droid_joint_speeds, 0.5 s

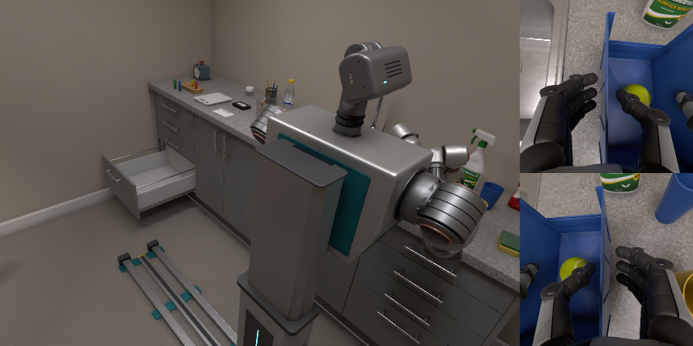R joints 42 -2 -32 87 6 -87 121, 749 -87 1014, 61 11 -78, 8 -99 -8, 29, tips 0 -25 145, 23 22 147, 0 22 147, -23 22 147. L joints 41 -9 -28 83 -2 -87 120, 748 61 1013, 62 -9 -78, -5 -100 8, 27, tips 0 23 145, 23 -21 147, 0 -22 147, -23 -22 147. Torso joints 771. Base. Camera -607 -375 1679, 61 60 -51, 73 -68 8

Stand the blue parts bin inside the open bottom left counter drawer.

[0.00, 0.00, 0.00, 0.00, 0.00, 0.00, 0.00, 0.90, 0.000, 0.012, 0.000, 0.000, -0.014, 0.000, 0.000, -0.014, 0.000, 0.000, -0.014, 0.000, 0.00, 0.00, 0.00, 0.00, 0.00, 0.00, 0.00, 0.94, 0.000, -0.016, 0.000, 0.000, 0.014, 0.000, 0.000, 0.014, 0.000, 0.000, 0.016, 0.000, 0.000, 0.000, 0.000, 0.000]
